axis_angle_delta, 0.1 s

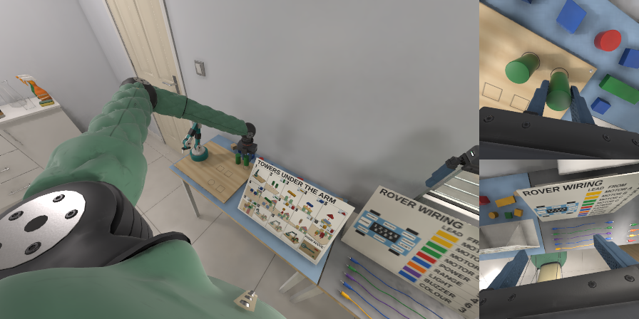R 643 -302 1157, 0 0 -100, 0 -100 0, 110. L 763 408 806, 0 0 -100, 16 -99 0, 34. Base. Head 33 44. Camera 132 45 1511, 60 39 -70, 55 -84 0

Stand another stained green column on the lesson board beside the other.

right position: 0.0 0.0 0.0
left position: -0.1 -0.1 -1.1; gripper: 2.4
base: 0.0 0.0 0.0
